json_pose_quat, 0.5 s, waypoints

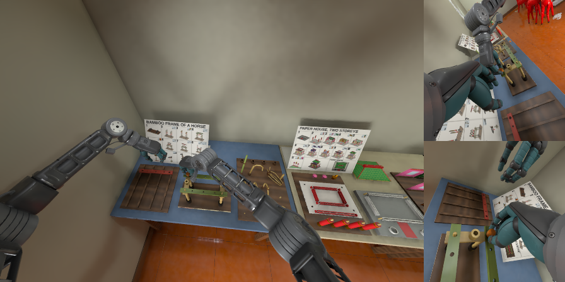R 570 159 192, -2 1 -100, 49 87 0, 9, tips 15 33 124, 24 61 126, 6 54 124, -10 41 60. L 579 306 282, 0 1 -100, -10 100 1, 36, tips 15 -21 125, 24 -72 125, 6 -72 125, -10 -40 66. Base. Camera 237 7 855, 64 6 -76, 9 -100 0
{"right": {"position": [0.570, 0.159, 0.192], "rotation": [0.010, -0.252, -0.968, -0.004], "gripper": 0.009, "thumb": [0.015, 0.033, 0.124], "index": [0.024, 0.061, 0.126], "middle": [0.006, 0.054, 0.124], "ring": [-0.010, 0.041, 0.060]}, "left": {"position": [0.579, 0.306, 0.282], "rotation": [0.001, 0.048, -0.999, -0.003], "gripper": 0.036, "thumb": [0.015, -0.021, 0.125], "index": [0.024, -0.072, 0.125], "middle": [0.006, -0.072, 0.125], "ring": [-0.010, -0.040, 0.066]}, "base": [0.000, 0.000, 0.000]}

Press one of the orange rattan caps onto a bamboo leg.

{"right": {"position": [0.570, 0.159, 0.188], "rotation": [0.004, -0.252, -0.968, -0.001], "gripper": 0.000, "thumb": [0.016, 0.035, 0.124], "index": [0.024, 0.059, 0.125], "middle": [0.006, 0.053, 0.124]}, "left": {"position": [0.578, 0.307, 0.283], "index": [0.024, -0.073, 0.125], "ring": [-0.010, -0.040, 0.065]}}
